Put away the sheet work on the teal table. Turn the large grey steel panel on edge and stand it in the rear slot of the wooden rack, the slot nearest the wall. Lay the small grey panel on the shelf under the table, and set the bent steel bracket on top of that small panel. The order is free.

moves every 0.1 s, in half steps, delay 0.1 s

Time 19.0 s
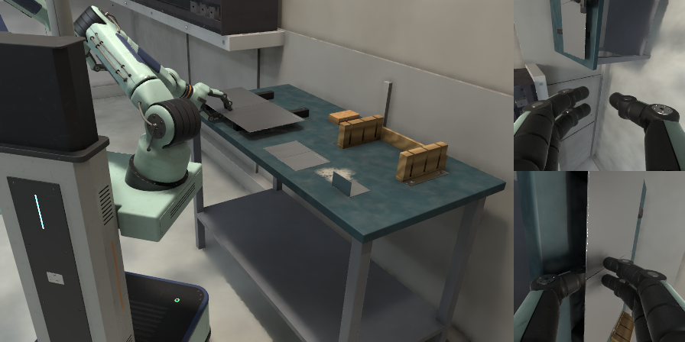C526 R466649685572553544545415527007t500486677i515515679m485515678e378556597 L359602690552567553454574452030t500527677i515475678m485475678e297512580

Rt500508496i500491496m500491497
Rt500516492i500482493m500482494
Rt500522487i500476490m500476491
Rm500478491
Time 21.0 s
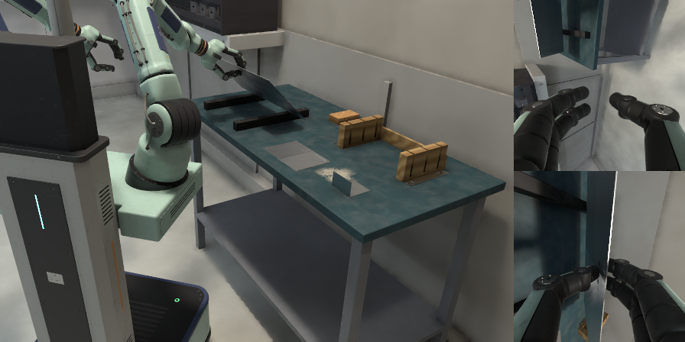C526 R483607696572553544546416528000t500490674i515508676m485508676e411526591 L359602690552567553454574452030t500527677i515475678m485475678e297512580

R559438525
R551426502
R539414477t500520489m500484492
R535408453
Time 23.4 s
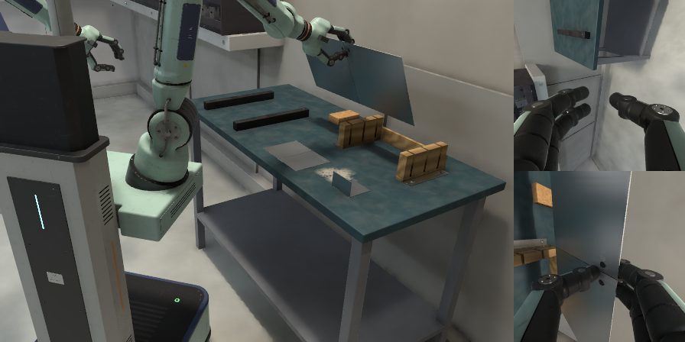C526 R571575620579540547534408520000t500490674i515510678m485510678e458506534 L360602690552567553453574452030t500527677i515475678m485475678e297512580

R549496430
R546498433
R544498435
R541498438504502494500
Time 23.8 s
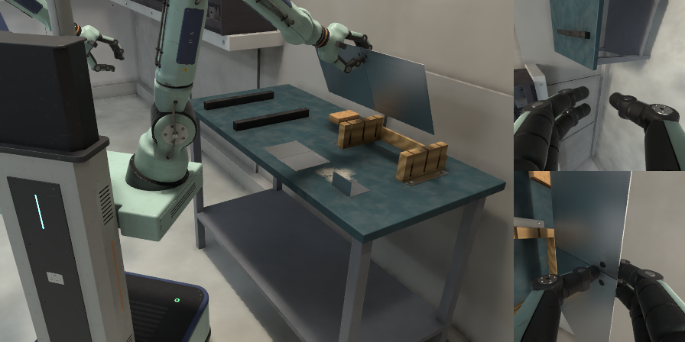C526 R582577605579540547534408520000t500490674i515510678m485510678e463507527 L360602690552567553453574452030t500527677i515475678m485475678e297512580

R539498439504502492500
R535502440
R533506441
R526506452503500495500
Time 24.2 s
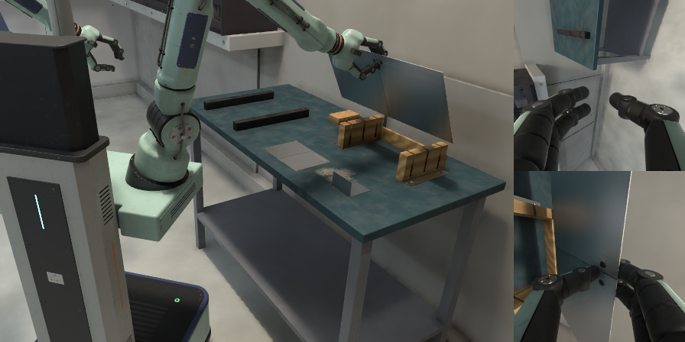C526 R590579593580538547533408519000t500490674i515510678m485510678e467509521 L360602690552567553453574452030t500527677i515475678m485475678e297512580

R517502467
R507498483
hold
hold
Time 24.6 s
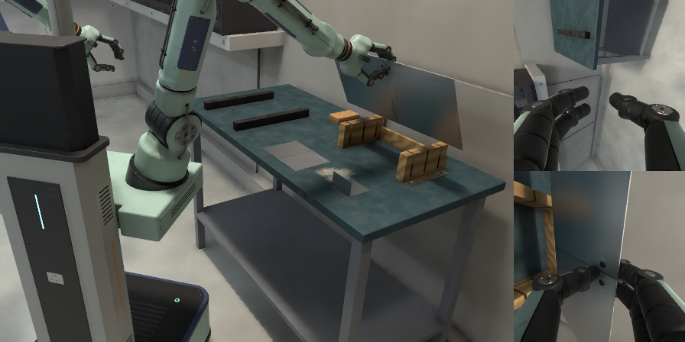C526 R593581588580538547532407519000t500490674i515510678m485510678e469510519 L360602690552567553453574452030t500527677i515475678m485475678e297512580

hold
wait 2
R496490499
R494488500
hold
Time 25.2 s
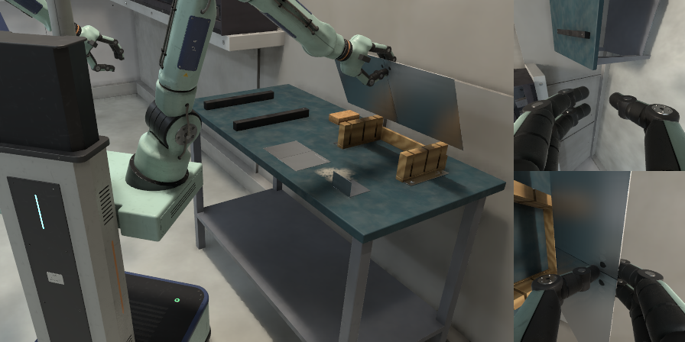C526 R593580589580538547532407519000t500490674i515510678m485510678e469510519 L360602690552567553453574452030t500527677i515475678m485475678e297512580

Rt500518492i500482491m500480489
hold
hold
hold
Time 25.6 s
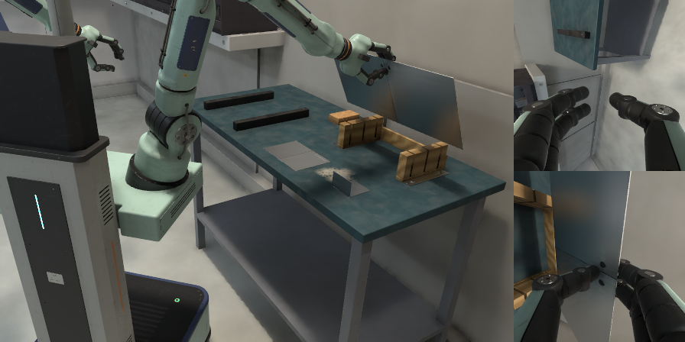C526 R593580589580538547532407519000t500489674i515510678m485510678e469510519 L360602690552567553453574452030t500527677i515475678m485475678e297512580

hold
hold
R497492497e504504486
Re505506482
hold
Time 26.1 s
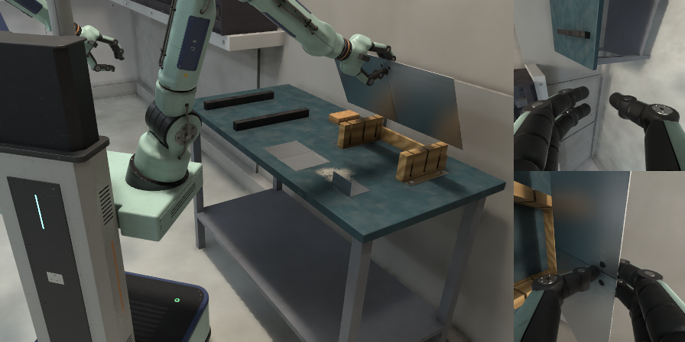C526 R593580588580538547532407519000t500489674i515510678m485510678e469511517 L360602690552567553453574452030t500527677i515475678m485475678e297512580

Re504506486
hold
Re507506483
Re506506481
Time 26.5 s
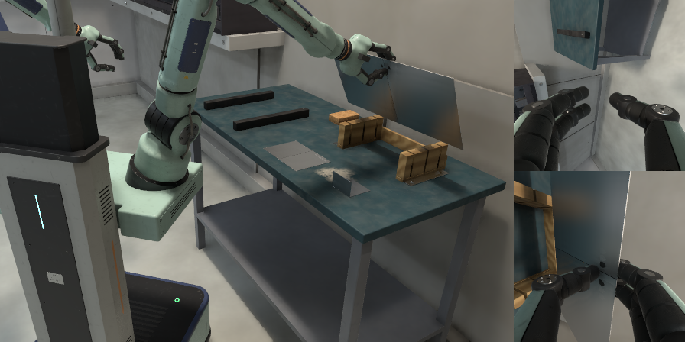C526 R593580588580538547532407519000t500489674i515510678m485510678e470511515 L360602690552567553453574452030t500527677i515475678m485475678e297512580

Re506508481
hold
R496498499e506508487
R497508499e512506492
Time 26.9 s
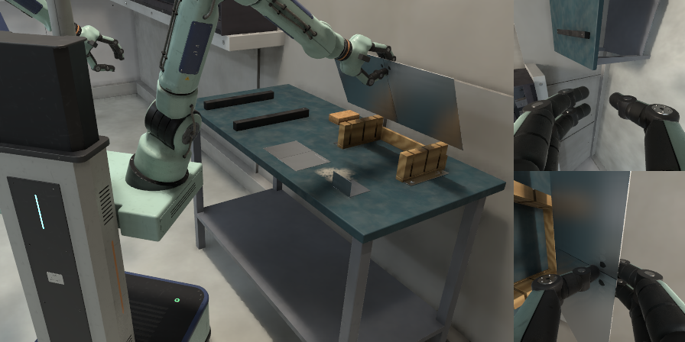C526 R593580588580538547532407519000t500489674i515510678m485510678e471512513 L360602690552567553453574452030t500527677i515475678m485475678e297512580

R497522499e518508498
R501528497e521506506
R503526501503502497500e522506510
R505518503e521506512
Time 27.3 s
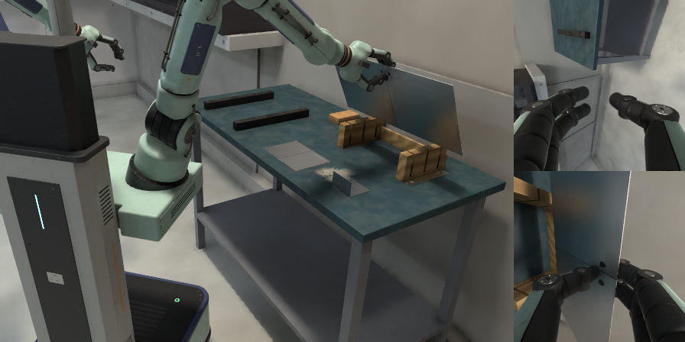C526 R594586588580538547532407519000t500489674i515510678m485510678e475513514 L360602690552567553453574452030t500527677i515475678m485475678e297512580

R508510506e518504515
R513506508e516504518
R519502513e518502522
R519500515t500517493i500482490m500480488e516502524
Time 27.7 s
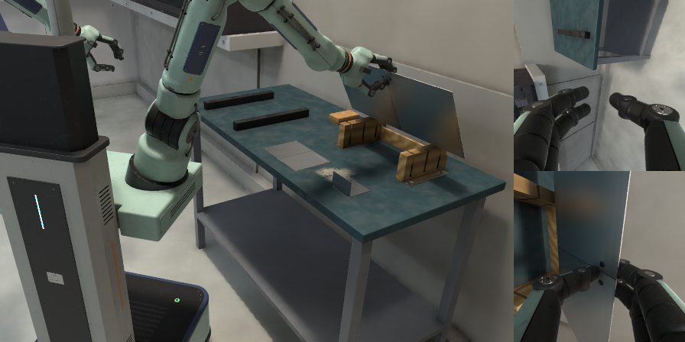C526 R596589590580537547532407518000t500490674i515510678m485509677e478514518 L360602690552567553453574452030t500527677i515475678m485475678e297512580

R523498513498500501500e514502525
R523490513496500506500
R525484519494500513500
R526482521491500518500
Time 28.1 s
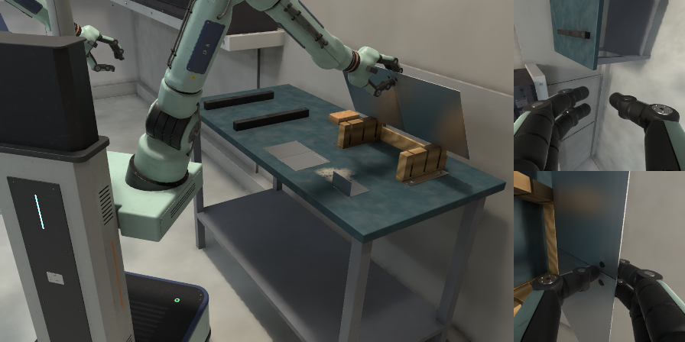C526 R601589592579541545536409521000t500489674i515509678m485510677e481514523 L360602690552567553453574452030t500527677i515475678m485475678e297512580

R528482520488500521500
R530484520487500523500
R528484516488500521500
R521484514491500518500
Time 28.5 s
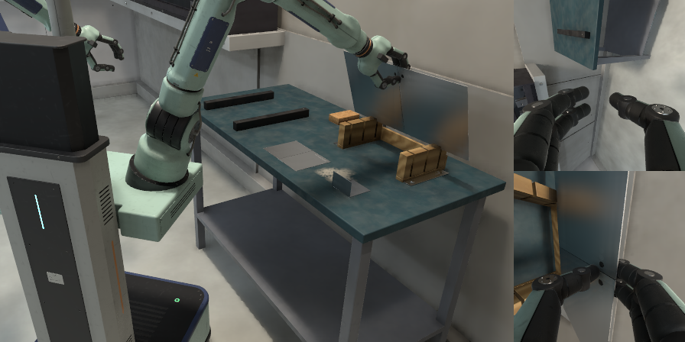C526 R607587596571558541550419529000t500489675i515509677m485509677e484514533 L359602690552567553453574452030t500527677i515475678m485475678e297512580

R513488508493500511500e510504551
Re504502530
R498488501e502500512
R497488499e503500501
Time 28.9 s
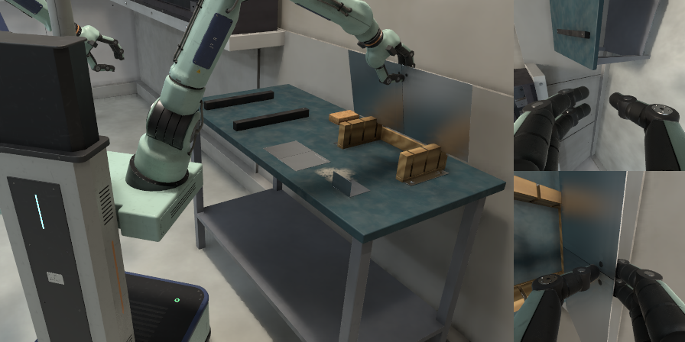C526 R609587598566565538556424533000t500489675i515509677m485509677e484514540 L360602690552567553453574452030t500527677i515475678m485475678e297512580

Re505500496
Re505502496
Re504500494
Re505502496
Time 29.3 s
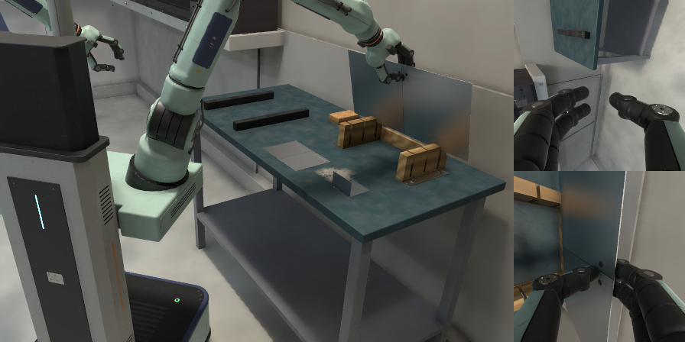C526 R610586598566565538556424533000t500489675i515509677m485509677e484514540 L360602690552567553453574452030t500527677i515475678m485475678e297512580

R499492498502500499500e506502500
R504492501499500503500e509504516
R510492505494500508500e517510534
R518494511492500515500e527518558
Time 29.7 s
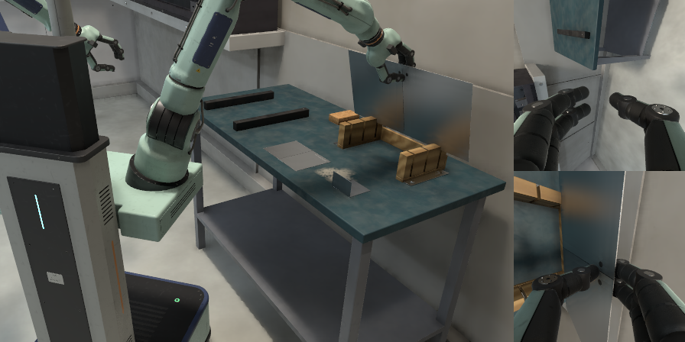C526 R610586598564567537558426534000t500489675i515509677m485509677e486515544 L360602690552567553453574452030t500527677i515475678m485475678e297512580

R526500515489500518500e539528574
R526504517489500518500e544534572
R523510513492500513500e544534559
R518514509496500508500e534526540
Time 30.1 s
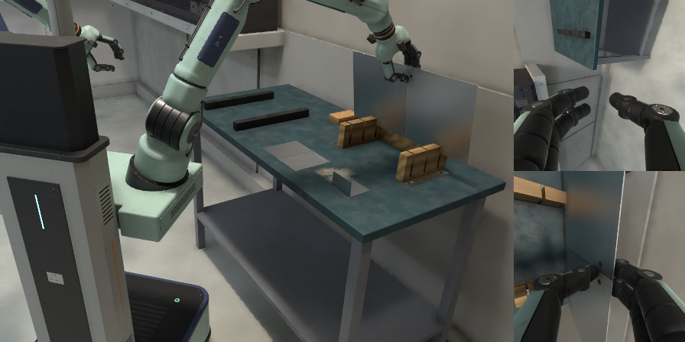C526 R616589601553578532568438540000t500489675i515508677m485508677e494522559 L360602690552567553453574452030t500527677i515475678m485475678e297513580

R513518508e526518523
R508518506499500498500e519512513
R505518503e513508508
R503514501e512504505
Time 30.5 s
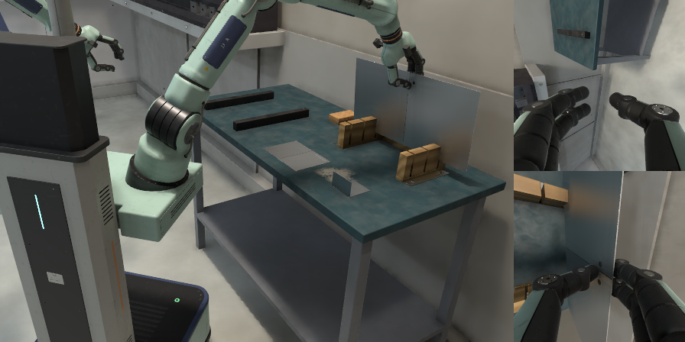C526 R619595603551581530570441541000t500488675i515508677m485508677e497526563 L360602690552567553453574452030t500527677i515475678m485475678e297512580

R501512502e509502501
R500510500e508502499
R499508498t500519491m500482490e508502499
R496506499e506500498
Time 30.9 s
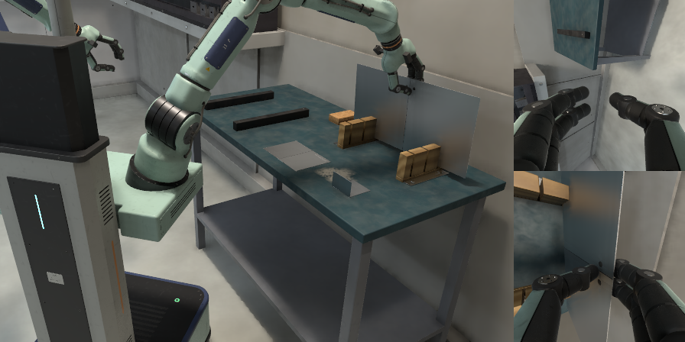C526 R620600603551581530569441541000t500488675i515508677m485508677e499527564 L360602690552567553453574452030t500527677i515475678m485475678e297512580

R496502501e504498499
R497502503e504500501
Re504500499
hold
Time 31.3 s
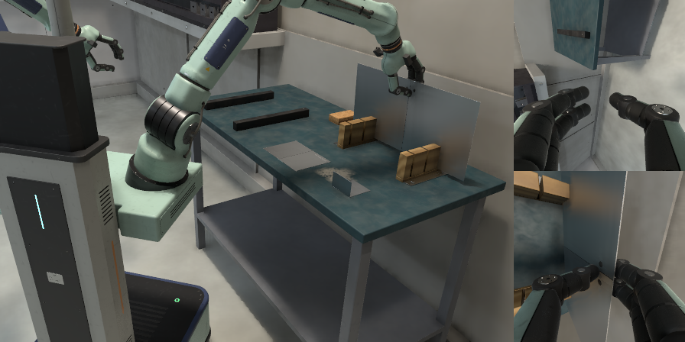C526 R620600603551580530569440541000t500489675i515509677m485509677e499527564 L359602690552567553453574452030t500527677i515475678m485475678e297512580

hold
R497492499501500497500
hold
hold
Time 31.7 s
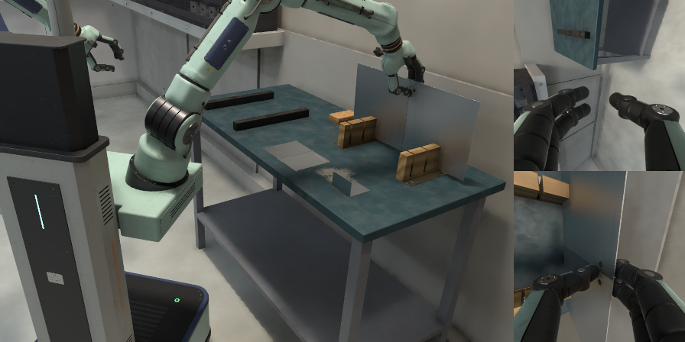C526 R620600603551580531569440541000t500489675i515509677m485509677e498526563 L360602690552567553453574452030t500527677i515475678m485475678e297513580

hold
R497492499
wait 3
R497496503t500517492i500485492m500483491 L511506490500502500500
R499506504499500503500t500508497i500493497m500492496 L529516480501504502500
R499506504t500499500i500500501m500500499 L552526464499506503500
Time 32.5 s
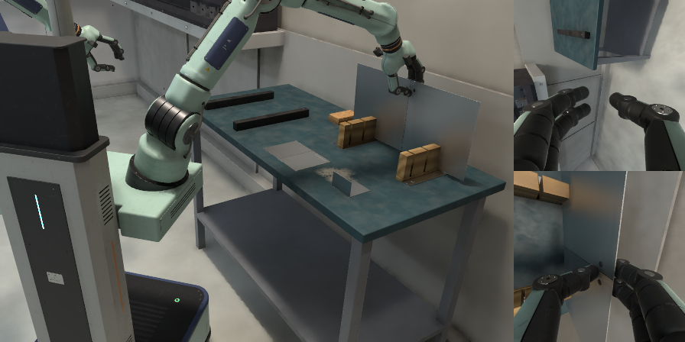C526 R619600603551580530569440541000t500489675i515509677m485509677e499527564 L361603688553567552453574453030t500527677i515475678m485475678e298512580

Ri500501500m500501500 L569534454499508503500
R499504503 L578538448499508503500
Rt500499500i500500499m500500499 L574538449499508503500
R498500501t500498500i500501499m500501499 L560528459498508501500
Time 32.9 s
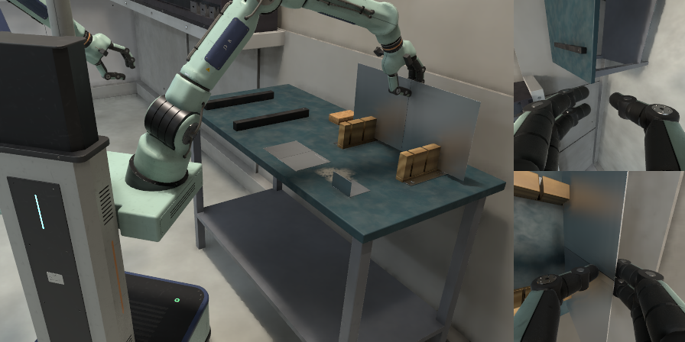C526 R620600603551581530570441541001t500487675i515511678m485511677e499527564 L375610679554568549449573454030t500527677i515475678m485475678e301511583

Rt500493500i500506499m500506499 L543520471498506501500
R500498500t500487501i500513500m500512501 L532516477
R500496500t500486501m500512501 L533514479500504500500
Rt500493501 L533516479500504500500
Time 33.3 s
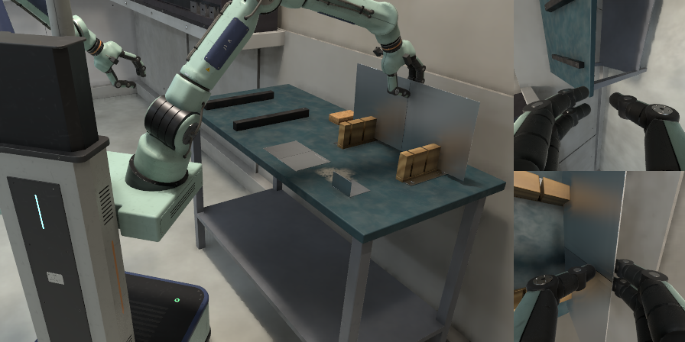C526 R619600604550581530570441541019t500478676i515519677m485519677e499527564 L385615673555569547447572456030t500527677i515475678m485475678e305511586

R500494500t500499501m500503501 L529516480498504501500
R500492500501500497500 L525512481
R500490500t500501500 L526512483500504500500
R497488499 L526512483
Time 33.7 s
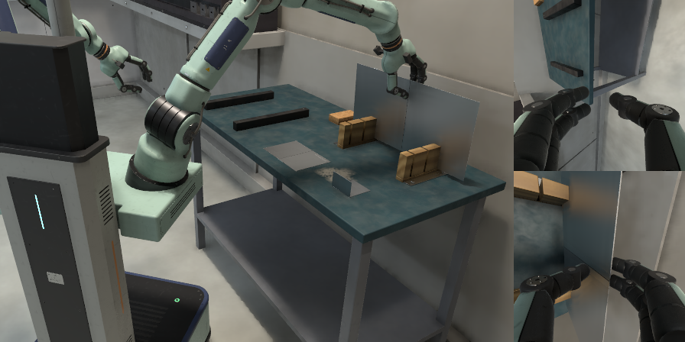C526 R620599604551580530569440541028t500474677i515524678m485525678e498527563 L391618669556570545445571456030t500527677i515475678m485475678e308510588

R500488500501500497500 L524512484500502500500
R500488500 L524512482500502500500
R500486500 L529516478500504500500
R500480500501500497500 L540520474500504500500
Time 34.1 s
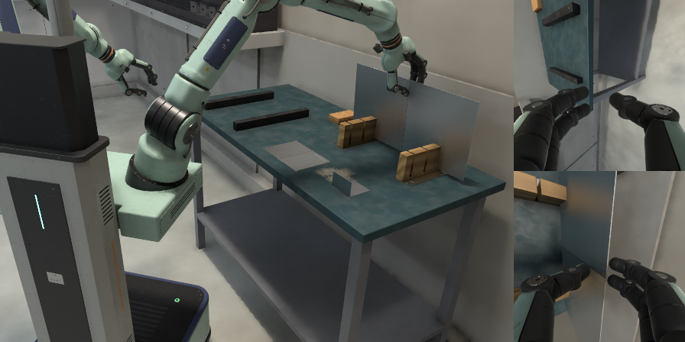C526 R619596603552579531568439540028t500474676i515524678m485524678e498526563 L396620665557571543444571457030t500527677i515475678m485475678e313510590

R500476500503500495500 L549522469501506502500
R497472497 L553524464501506502500
R482470491501500497500 L560530458499506503500
R469470483501500497500 L567534455499508503500e599496493
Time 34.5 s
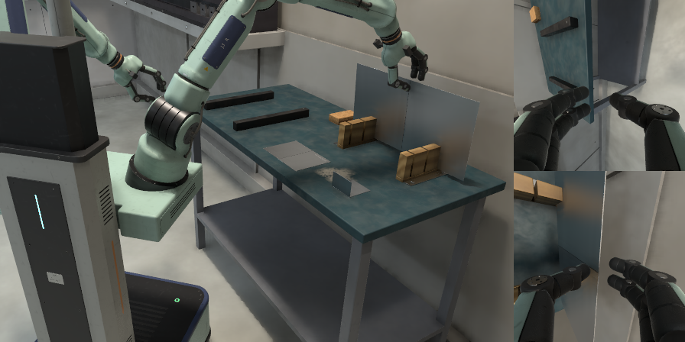C526 R619591603554578532567437540028t500474676i515524678m485524678e495523560 L406625658557571541442570459030t500527677i515475678m485475678e328508590

R450478474 L571534452499508503500e612498483
R433488469e456462415 L571534452498508501500e619504470
R421506477497500505500e461468405 L573534451498508501500e624510460
R413526492494500508500 L578536448498510501500e628520448
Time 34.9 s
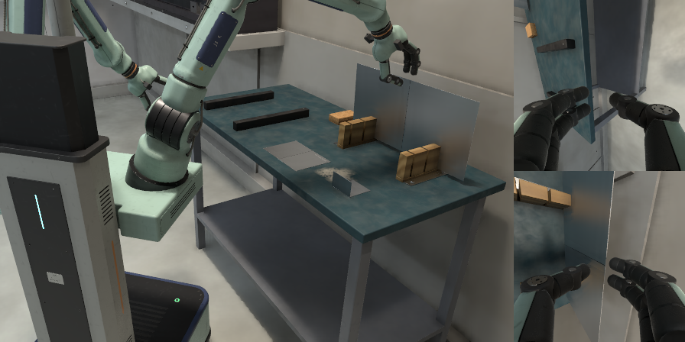C526 R608588598555577533566436539028t500474676i515525678m485524678e486516544 L421633649558573536438569462030t500527677i515475678m485475678e352509585

R409544512494500513500 L581538446499510503500e631528437
R408556521492502515500 L580540447499510503500e619534438
R408558521490502516500 L569534453500508500500e586530455
R406558522490500516500 L552526464500506500500e553524475
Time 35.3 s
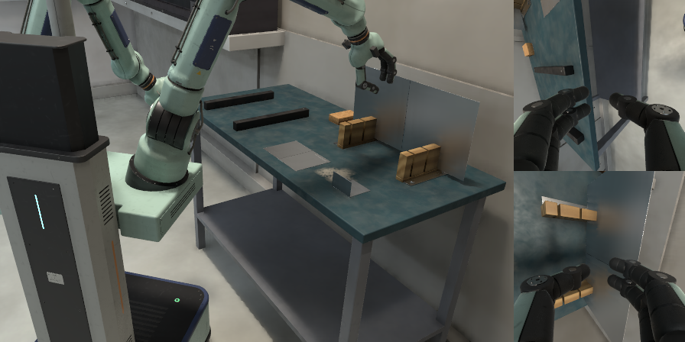C526 R589597600549582529571443541028t500474676i515525678m485524678e483514533 L438641638559574532434567465030t500527677i515475678m485475678e376515573

R406556522490500516500 L529514480e527514487
R408556521490500516500 L511504490e511504496
R407558519490500516500 L501502497e503500501
R406558522492500515500 Le499500503
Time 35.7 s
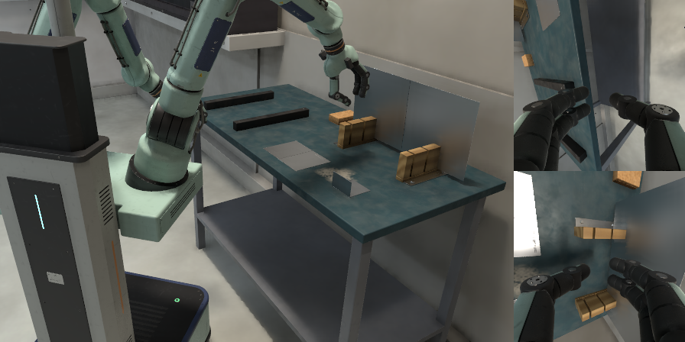C526 R570609604540588523576453545028t500474676i515525678m485524678e482513531 L443643634560574531434567466030t500527677i515475678m485475678e380516571

R410558521492500513500 L500500500500502500500
R418560520492500513500
R440570522494500513500
R473582521
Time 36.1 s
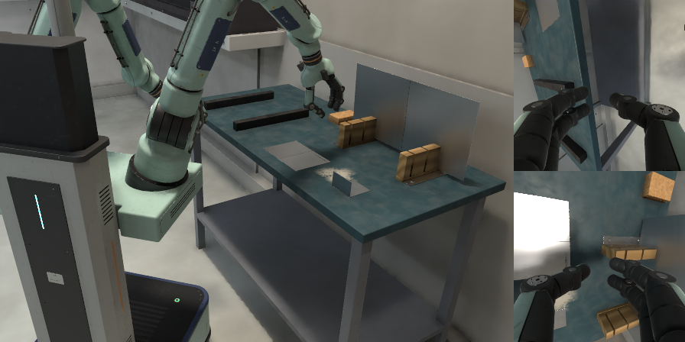C526 R552622608532593518580463547028t500474676i515525678m485524678e482513536 L443644634560574530434567467030t500527677i515475678m485475678e379516572

R501590516
R517588513
R520578510
R515564508
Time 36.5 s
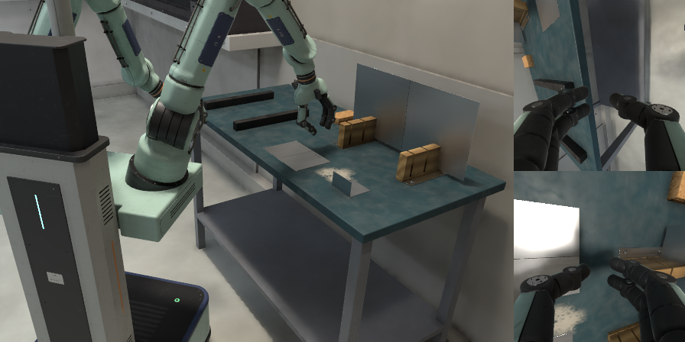C526 R552640612530594517581466547028t500474676i515525678m485524678e484516555 L443644634560574530434567467030t500527677i515475678m485475678e379516572

R509546503
R504528501
R503514501
hold
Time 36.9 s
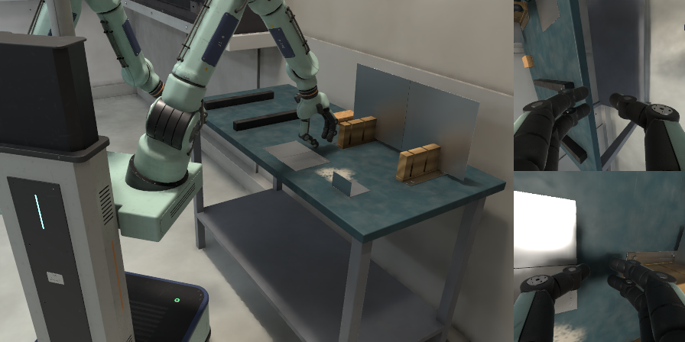C526 R554649612530594517581465547028t500474676i515525678m485524678e487519561 L443644634560574530434567467030t500527677i515475678m485475678e379516572

R500502500
R500500500
hold
hold
hold
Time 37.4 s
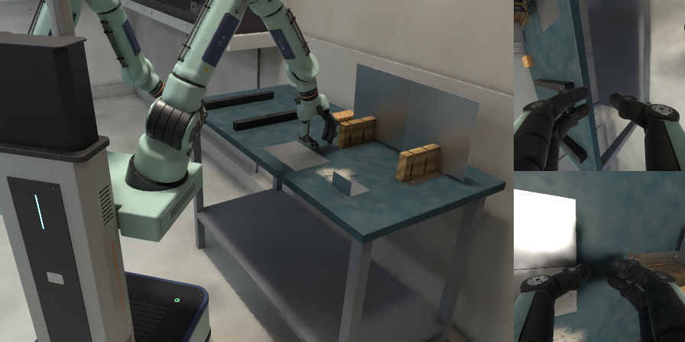C526 R554649613530594518581465547028t500474676i515525678m485524678e487519561 L443644634560574530434567467030t500527677i515475678m485475678e379516572

R500500500
R500502500
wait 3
R501504502
R499512504
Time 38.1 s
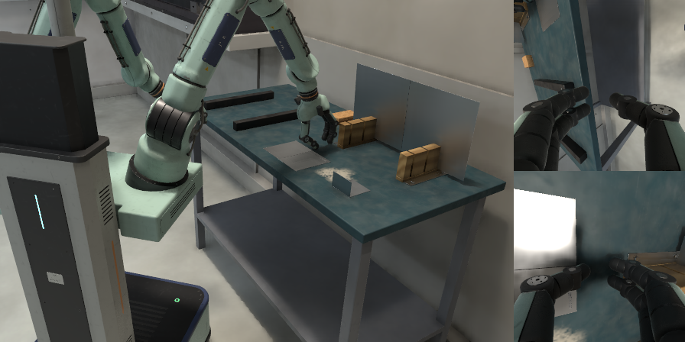C526 R554650613530594518581465547028t500474676i515525678m485524678e487519562 L443644634560574530434567467030t500527677i515475678m485475678e379516572

R499514504
R499512503
Rt500498501
hold
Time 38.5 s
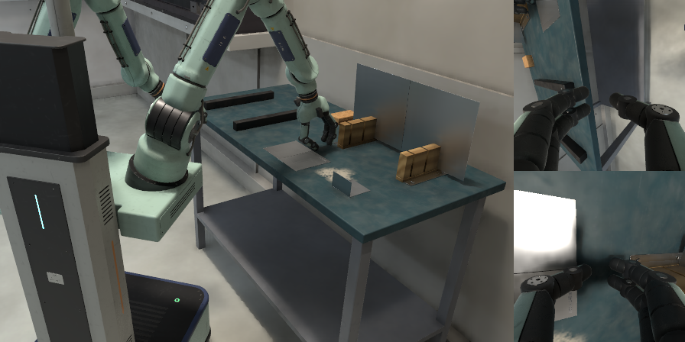C526 R553652613530594517581465547025t500477675i515525678m485524678e488520563 L443644634560574530434567467030t500527677i515475678m485475678e379516572

R500506500t500496502
R497506499500500500500t500495502
R492506496
R485506492t500493503
R477506487t500492503
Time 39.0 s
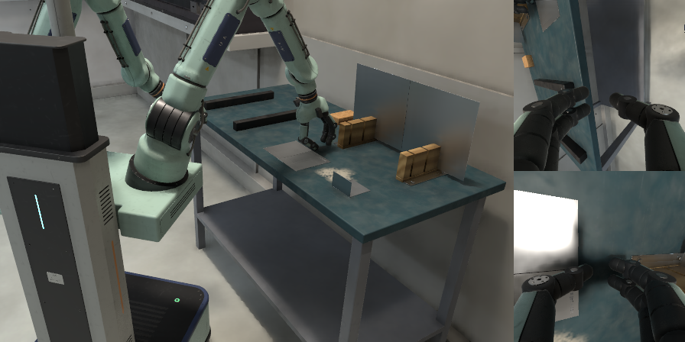C526 R552652612530594517581465547023t500479675i515525678m485524678e487519562 L443644634560574530434567467030t500527677i515475678m485475678e379516572

R469506481t500490503
R461506477
R455506472t500488504
R450506470t500488504
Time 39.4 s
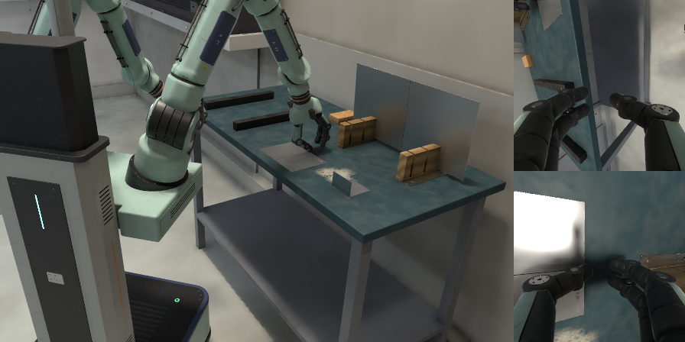C526 R545652608530594518581465547024t500478675i515525678m485524678e483517560 L443644634560574530434567467030t500527677i515475678m485475678e379516572

R450506470t500487504
R450508470t500486504
R451508472t500486503
R456508474498500501500
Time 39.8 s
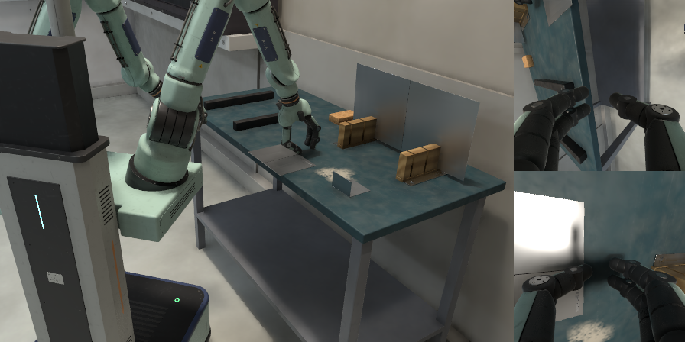C526 R536651603530594518581465547024t500477676i515525678m485524678e477513557 L443644634560574530434567467030t500527677i515475678m485475678e379516572

R466506479t500485504
R479506486t500485504
Rt500484504
R496508495
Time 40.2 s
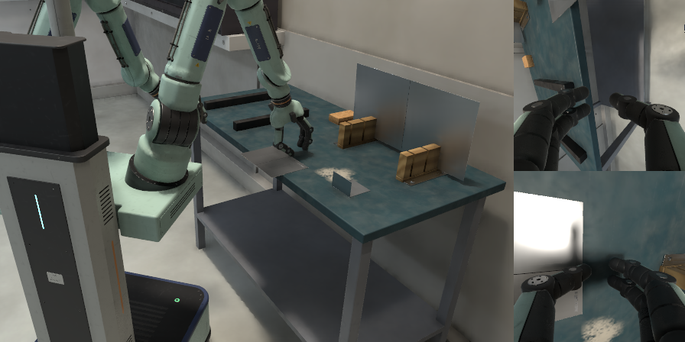C526 R531651601530594518581465548026t500476676i515525678m485524678e474512556 L443644634560574530434567467030t500527677i515475678m485475678e379516572

Rt500484503
hold
Rt500484503 L502500499
R499506496 L507502496
R502504499t500484504 L517504486500504500500
R506494500 L531508473500508500500
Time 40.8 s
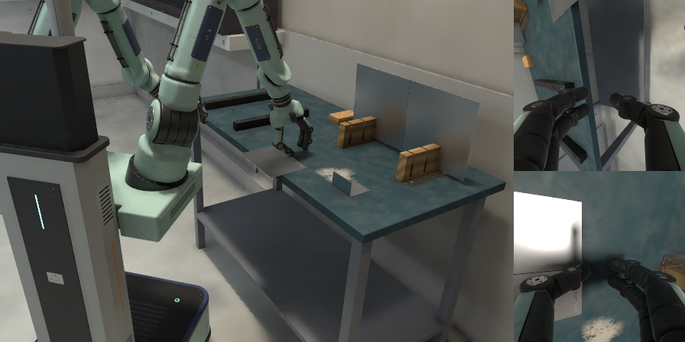C526 R531651601530594517581465548028t500474676i515525678m485524678e474512555 L444644633560574530434567467030t500527677i515475678m485475678e380517571

R509484501t500486503 L541510464500508500500
R506480498t500490502 L534510468500506500500
R503480495t500498500 L520506479500504500500
R498482494t500510498 L514504485500504500500
